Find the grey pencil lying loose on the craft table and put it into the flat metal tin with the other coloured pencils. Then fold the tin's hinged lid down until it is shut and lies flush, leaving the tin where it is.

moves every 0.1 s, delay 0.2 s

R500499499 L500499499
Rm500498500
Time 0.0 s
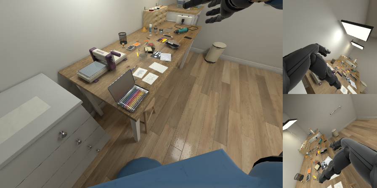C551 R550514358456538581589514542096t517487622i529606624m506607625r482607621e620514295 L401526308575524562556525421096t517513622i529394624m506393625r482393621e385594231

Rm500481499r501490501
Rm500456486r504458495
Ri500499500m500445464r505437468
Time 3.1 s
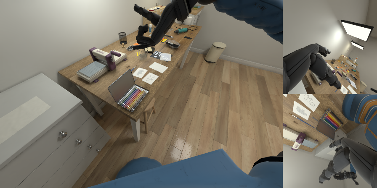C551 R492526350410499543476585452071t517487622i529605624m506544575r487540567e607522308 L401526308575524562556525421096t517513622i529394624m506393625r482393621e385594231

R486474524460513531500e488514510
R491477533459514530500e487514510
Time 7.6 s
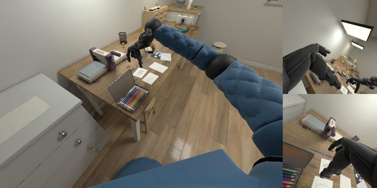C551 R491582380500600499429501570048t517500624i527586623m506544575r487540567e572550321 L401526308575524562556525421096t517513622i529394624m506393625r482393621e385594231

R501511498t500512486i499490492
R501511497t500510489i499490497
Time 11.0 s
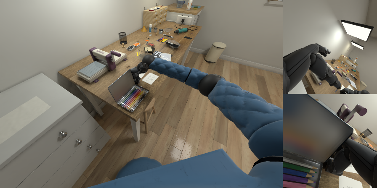C551 R488616375498600497430500571003t517532607i525560608m506544575r487540567e572567317 L401526308575524562556525421096t517513622i529394624m506393625r482393621e386595231

Rt500502501i500496501
Rt500503501i500496501
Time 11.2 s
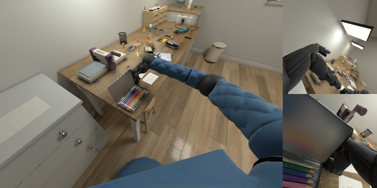C551 R488616375498600497430500571001t518533607i525557608m506544575r487540567e572567317 L401526308575524562556525421096t517513622i529394624m506393625r482393621e386595231

Rt500504500i500495500
Rt500504500
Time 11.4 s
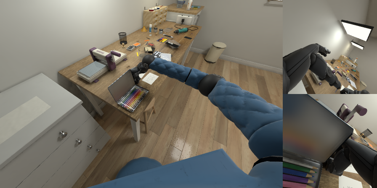C551 R488616375498600497430500571000t518534607i525555609m506544575r487540567e572567317 L401526308575524562556525421096t517513622i529394624m506393625r482393621e386595231

Rt500501499i500499499m500500499
Rt501503499i500497498m500500498r500501498
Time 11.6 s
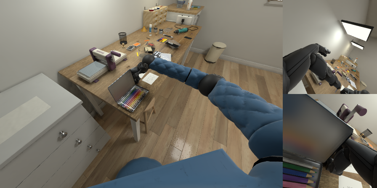C551 R488616375498600497430500571000t517535608i524553609m506544575r487540567e572567317 L401526308575524562556525421096t517513622i529394624m506393625r482393621e386595231

R502500499m500500497r500500497
R502498499m500500497
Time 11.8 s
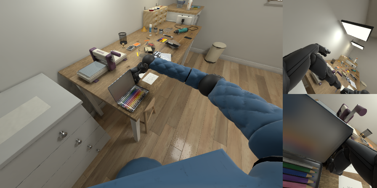C551 R488616375498600497430500571000t517535607i524553609m506544574r487540566e572567317 L401526308575524562556525421096t517513622i529394624m506393625r482393621e386595231

R501497499t500503499m500500497r500500497
R501497499
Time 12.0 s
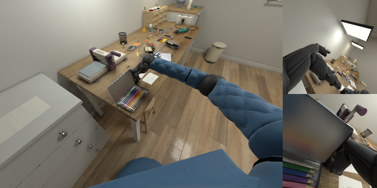C551 R488615375498600497430501571000t518535607i524553609m506544572r487540564e572567317 L401526308575524562556525421096t517513622i529394624m506393625r482393621e386595231

R501496499t500504498i499496498m500500497r500501498
R501495500
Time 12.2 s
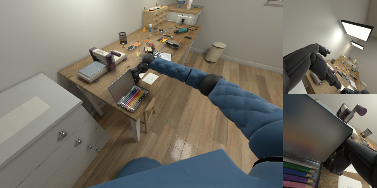C551 R488615375498600497430501571000t517536607i524552609m506544571r487540562e572566317 L401526308575524562556525421096t517513622i529394624m506393625r482393621e386594231

R502492501t501505498i500495497m500500497r500501497
R503489502t501506498i499494497m500500497
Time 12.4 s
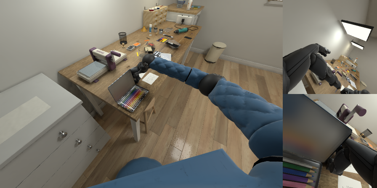C551 R488614375498600497430501571000t517536607i524552609m506544569r487541562e572566317 L401526308575524562556525421096t517513622i529394624m506393625r482393621e386594231

R505487506m500500497
R508488511m500500497r500501498
